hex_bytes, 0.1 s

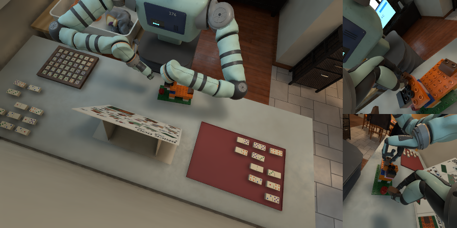R -65 712 503, 17 97 19, 76 0 -65, 4, tips 14 27 104, 14 50 105, 6 38 52. L 63 717 509, 0 100 3, -16 3 -99, 4, tips 14 -27 104, 14 -50 105, 6 -38 53. Base. Camera 1597, 6 92 39, 100 -6 0

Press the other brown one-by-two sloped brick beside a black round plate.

800800800800800800FFF8008008008008008008008008007FF806808800800800FFF800800800800800800800800800800800800
